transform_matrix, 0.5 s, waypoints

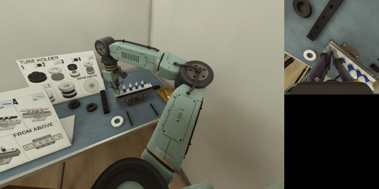R 694 2 122, 0 0 -100, 73 -68 0, 4. Base. Head -16 43. Camera 236 -23 494, 70 -20 -68, -28 -96 0
matrix: 0.679 0.735 0.001 0.694 0.735 -0.679 0.002 0.002 0.002 -0.001 -1.000 0.122; gripper: 0.004
base: 0.000 0.000 0.000
head: -0.281 0.749

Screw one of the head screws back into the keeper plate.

matrix: 0.933 -0.359 0.004 0.692 -0.359 -0.933 -0.001 0.001 0.003 -0.001 -1.000 0.122; gripper: 0.000
base: -0.001 0.000 0.000
